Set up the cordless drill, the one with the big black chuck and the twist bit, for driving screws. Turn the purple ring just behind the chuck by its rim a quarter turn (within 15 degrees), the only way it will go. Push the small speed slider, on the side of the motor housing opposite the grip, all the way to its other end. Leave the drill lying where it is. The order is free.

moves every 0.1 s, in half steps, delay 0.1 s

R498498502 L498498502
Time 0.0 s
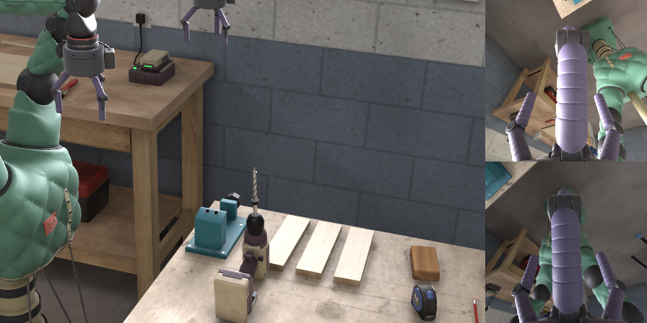C527 R419672647500600500469500405102e333622662 L480663745500600500469500405102e405629783

R511504506498496500500
R535518511494492497500
R564536516490484497500
R588552522486478496500
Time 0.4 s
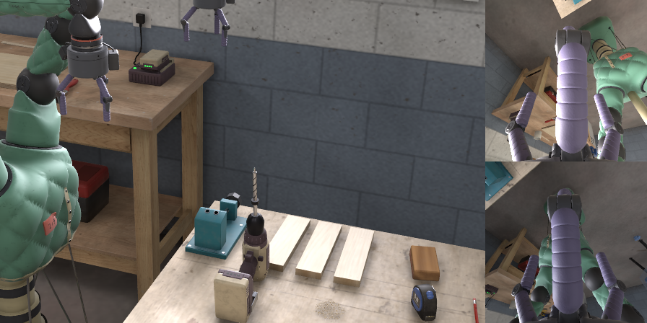C527 R422674648501600498472499404102e335622662 L479663745500600500469500405102e405629783

R601562527485474494500
R607568530485472494500
R607570530483472492500
R607574530483472492500
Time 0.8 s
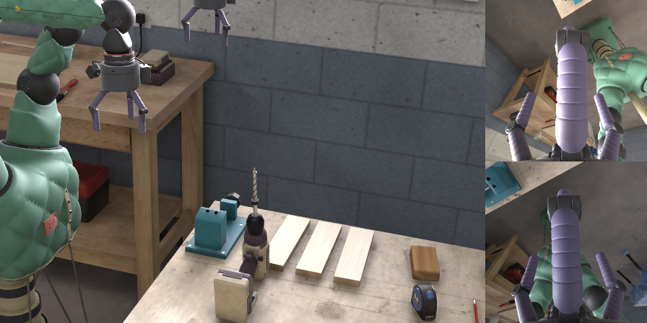C527 R440685652503599490486491401102e348624662 L480663745500600500469500405102e405629783

R607576532483472492500
R605578532483472492500
R605580530483470492500
R603580530483470492500
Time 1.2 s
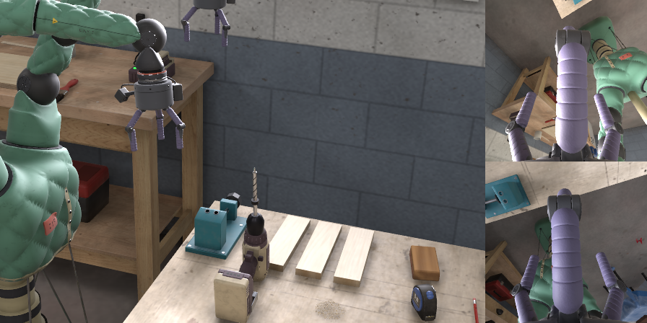C527 R458698656509598482501481402102e363628665 L480663745500600500469500405102e405629783

R601582527483472494500
R601584527483472492500
R599586527483472492500
R598588525483470492500
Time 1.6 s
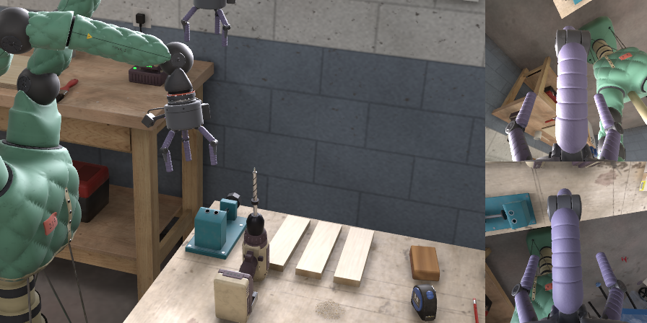C527 R475712661516595474517472405102e378635669 L480663745500600500469500405102e405628783

R596590523483470492500
R594594518483470492500
R585592513485474492500 L496496499
R572586507487476492500
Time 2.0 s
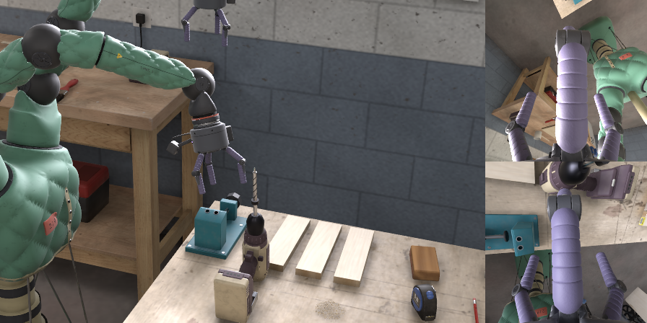C527 R492728665524592469531462413102e392645673 L480663745500600500469500405102e405628783

R554570501489480494500
R539554495491484495500
R523536493
R511518493496494497500
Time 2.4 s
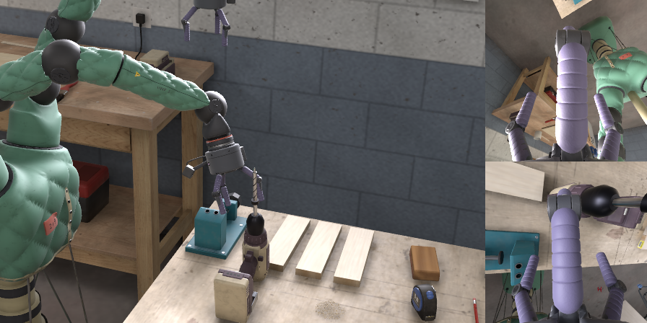C527 R501740665529589466539456419102e401654675 L480663745500600500469500405102e405628783

hold
hold
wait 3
R496496499
R494494499
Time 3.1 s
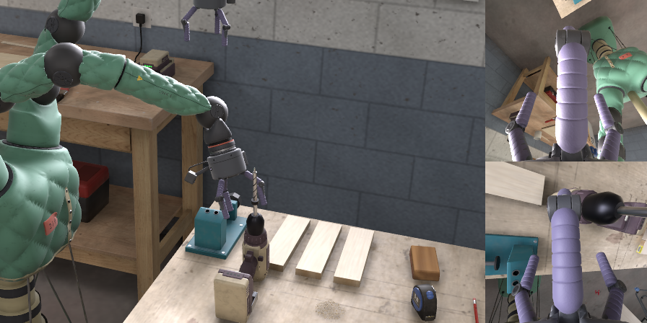C527 R502742664530589465540455420102e402656675 L480663745500600500469500405102e405628783

hold
R494494499
hold
hold
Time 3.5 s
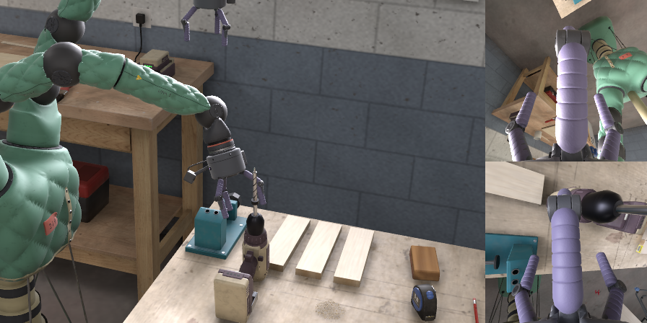C527 R502741664530589465540455420102e402656675 L480663745500600500469500405102e405628783

hold
R501516496500498498469
R505534493
R507558491500496500500
R511566491500494500500
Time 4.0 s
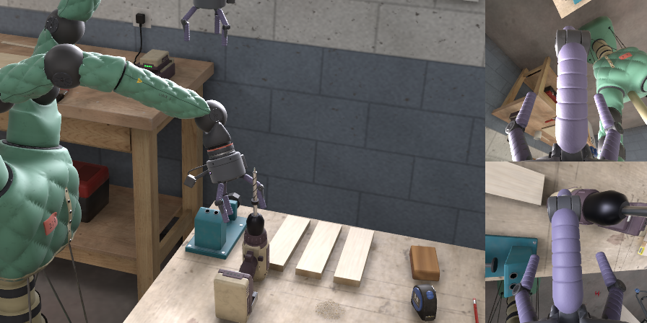C527 R502745664531589466541455421097e402657674 L480663745500600500469500405102e405628783

R507564495
R505554495500496498500
R501544496
R499536496
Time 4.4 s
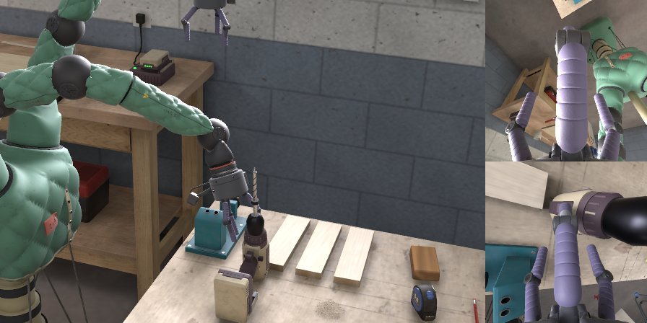C527 R504756663532589467543455422071e406663674 L480663745500600500469500405102e405628783

R496528497
R498522498
R498518500
R498516502
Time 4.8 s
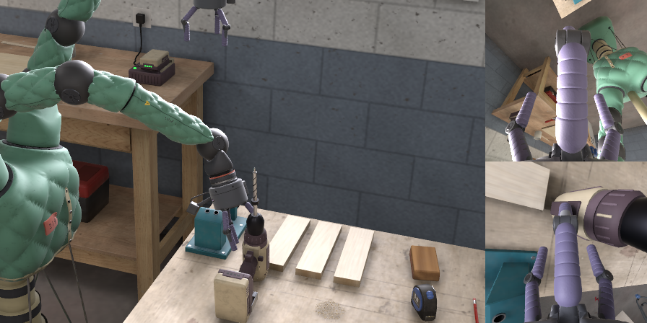C527 R504761662532589467543455422071e407665673 L480663745500600500469500405102e405628783

R498518502
R498516502
R498510500
hold
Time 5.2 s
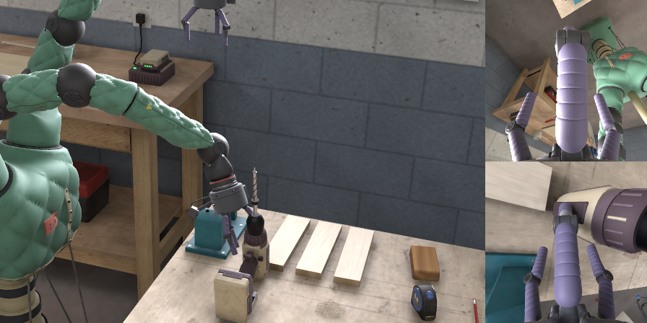C527 R504764662533588467543455422071e408667673 L480663745500600500469500405102e405628783

hold
hold
hold
R497488506500506502500
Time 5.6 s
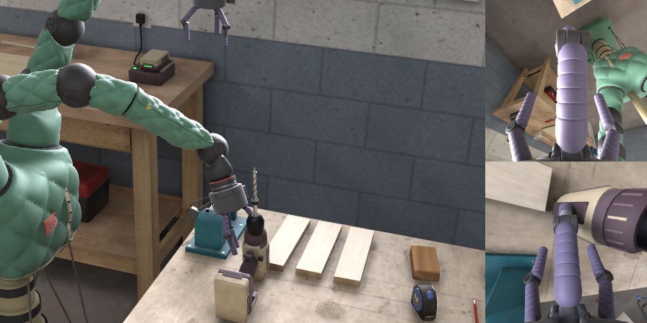C527 R504764662533588467543455422071e408667673 L480663745500600500469500405102e405628783

R496470512501512504515
R498446512501520504500
R501428506501526504500
R517430492501530504500
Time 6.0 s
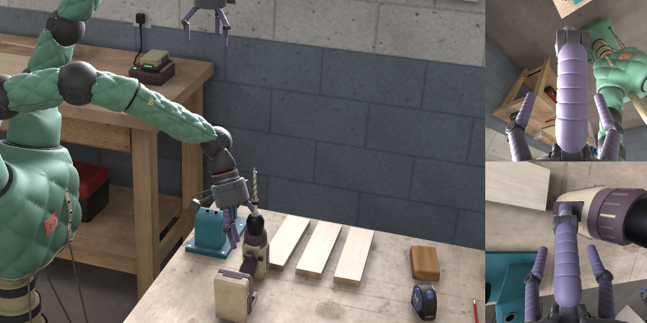C527 R504759664529589465537456418071e408667675 L480663745500600500469500405102e405628783

R531442478501532504500
R532464468501530504500
R523480465501526504500
R508492467500520502500
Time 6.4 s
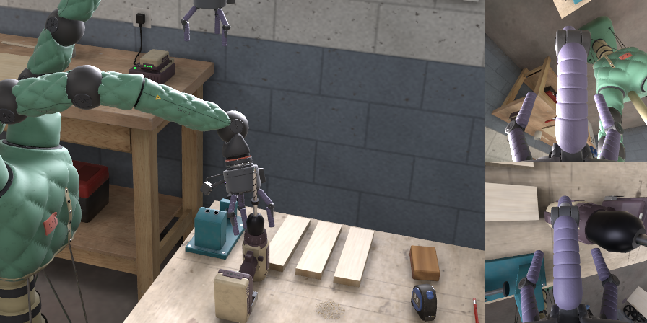C527 R509751660520590461523457413087e412670678 L480663745500600500469500405102e405628783

R499498474500516502500
hold
R495498491
hold
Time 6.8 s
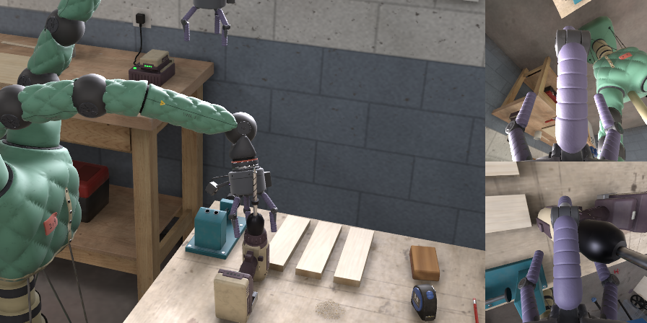C527 R510750656515590460516458411087e415675678 L480663745500600500469500405102e405628783

hold
hold
R498498498500502500500
R500498498500504498472
hold
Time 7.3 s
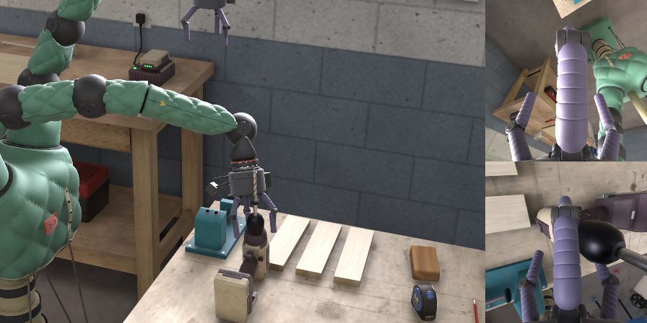C527 R510751656515590460516458411087e415675678 L480663745500600500469500405102e405628783

hold
R498496500500500500500
hold
hold
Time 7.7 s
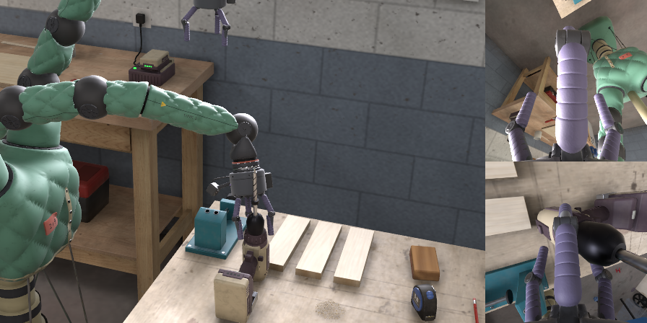C527 R510751656515590460515458411061e415676678 L480663745500600500469500405102e405628783

R498498500500498500494
R496498499500492498500
R494498499498482498500
R492498499499470496504
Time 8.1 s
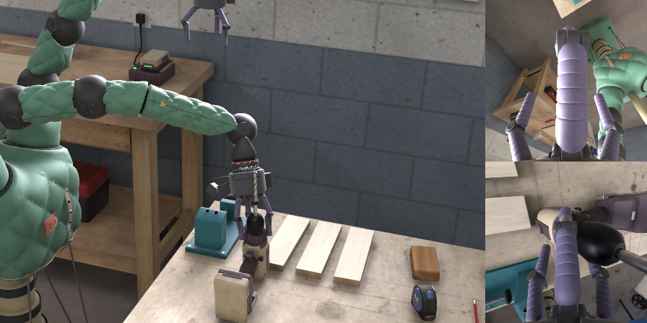C527 R510751656516590460516458411060e415676678 L480663745500600500469500405102e405628783

R492498497499460494500
R490498497499454494500
R490498497499452494500
R490498497499452494500
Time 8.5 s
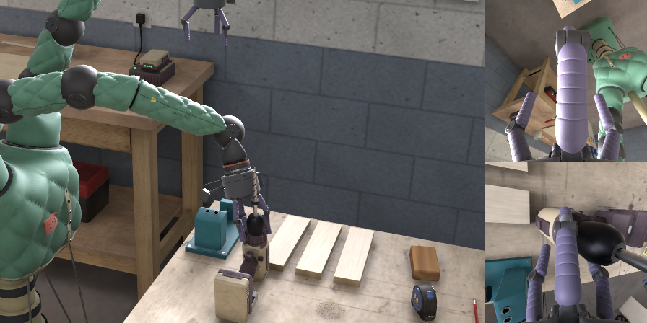C527 R509751656528589464535456417060e410669674 L480663745500600500469500405102e405628783

R493498495499452494500
R493498495499452494500
R493498495497452494500
R493498495497454494500
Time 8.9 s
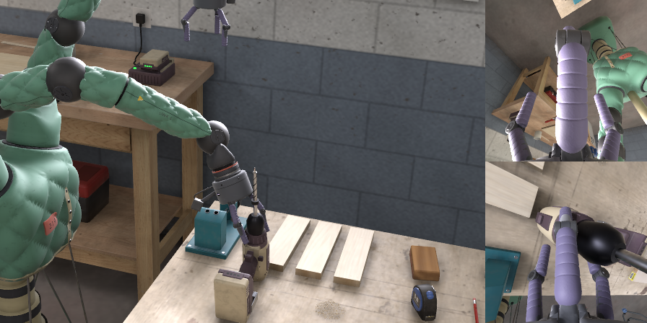C527 R508751655540587473555453431060e404662669 L480663745500600500469500405102e405628783

R493498495497454494500
R493498493497454494500
R493498493497452494500
R495498493497452494500
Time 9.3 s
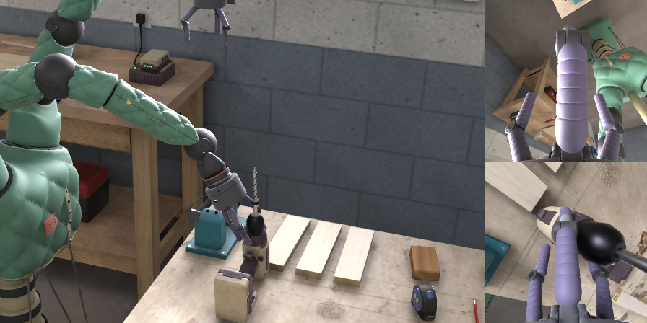C527 R508751654550585484570450449060e400659664 L480663745500600500469500405102e405628783

R495498493497454494500
R495498493497454494500
R495498493497454494500
R497498492497454494500
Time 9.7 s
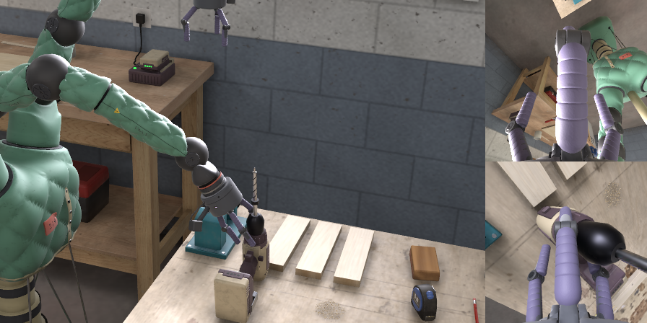C527 R507751653555583498579446471060e397657658 L480663745500600500469500405102e405628783

R497498492497454494500
R497498492497452494500
R497498492497454494500
R497498492497460496500
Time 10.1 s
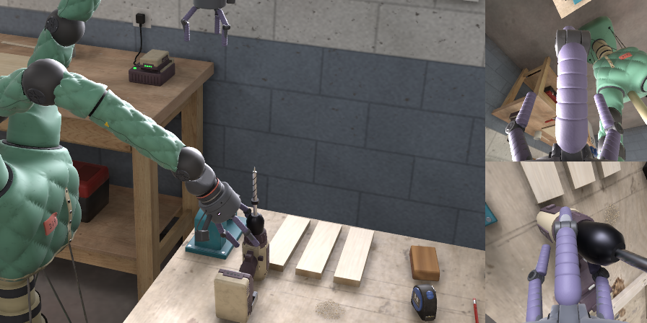C527 R507751652557581513582443494060e396658653 L480663745500600500469500405102e405628783

R499498494497468496500
R499498496498480498500
hold
hold
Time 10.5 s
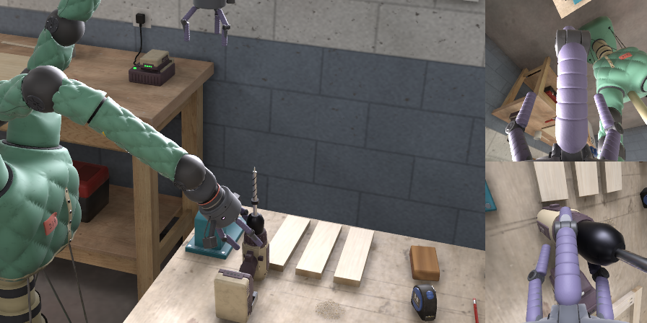C527 R507751651556580522580441509060e396661650 L480663745500600500469500405102e405628783

hold
hold
R498496500500500500500
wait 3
R498496500500500500515
R498496500500500500509
hold
hold
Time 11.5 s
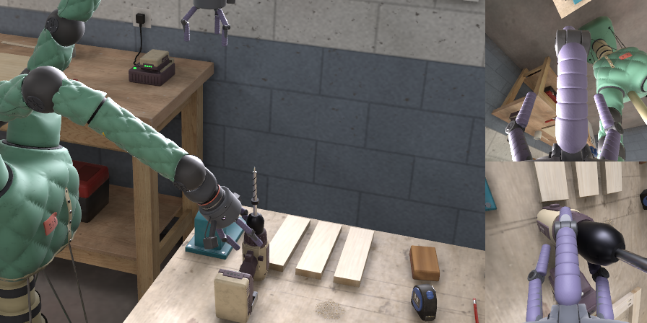C527 R507751651556580523580441510060e396661650 L480663745500600500469500405102e405628783

hold
hold
R496496501500500500533
R486486498
R475470493498502500500
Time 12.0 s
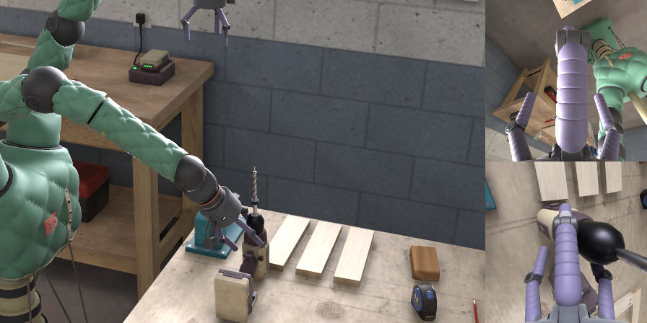C527 R507751651556580522580441510069e396661650 L480663745500600500469500405102e405628783

R454450484
R435434475
R420430461
R414434450
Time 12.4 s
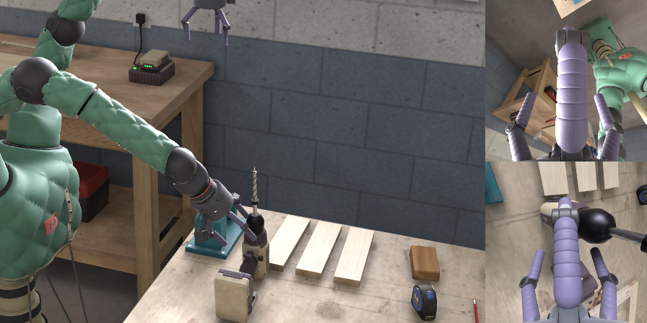C527 R501745649556580521580441510092e390654649 L480663745500600500469500405102e405628783

R420448449
R433458455
R454474470
R476484485
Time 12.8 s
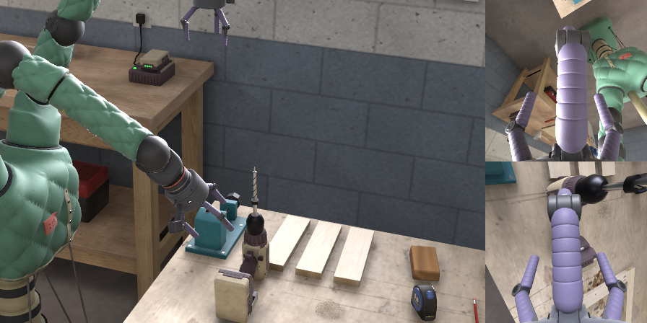C527 R488736641557580521580441509102e378646646 L479663745500600500469500405102e405628783

hold
R496496499
hold
hold
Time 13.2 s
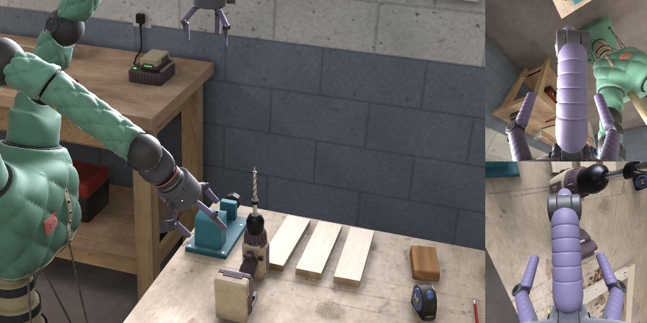C527 R485734639556580521580441510102e375644646 L480663745500600500469500405102e405629783

hold
hold
R499496504
hold
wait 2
